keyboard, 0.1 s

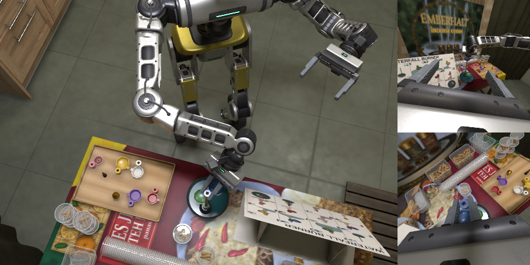R 30 1100 251, -48 71 -52, -74 0 68, 20. L 359 943 535, -68 13 -73, -71 13 69, 110. Camera 2070, 0 93 38, 100 0 0

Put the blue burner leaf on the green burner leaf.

R> f5 x20
